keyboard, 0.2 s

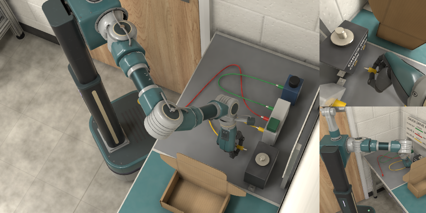R 124 1808 712, 43 90 6, -45 28 -85, 3, tips 18 34 106, 18 58 108, 7 46 62, -10 44 55, -22 42 51. Base. Camera 1845, -9 89 45, 99 10 0

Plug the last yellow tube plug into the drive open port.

> d11 r1 s7 i1 j1 x3
